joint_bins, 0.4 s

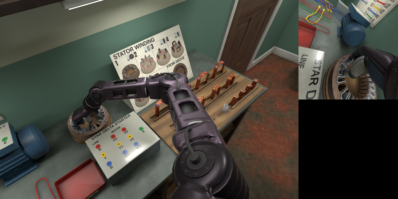R joints 56 61 -67 85 90 -44 -18, 541 -268 79, -1 9 -100, 83 56 5, 14, tips 12 21 104, 12 59 106, 6 36 61, -8 34 54, -18 34 48. Torso joints 675. Base. Camera 106 -46 674, 32 -59 -74, -90 -44 -4

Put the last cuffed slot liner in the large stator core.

132 130 129 132 128 123 131 43 128 128 128 128 128 128 128 128 128 128 128 128 129 127 129 128 128 128 128
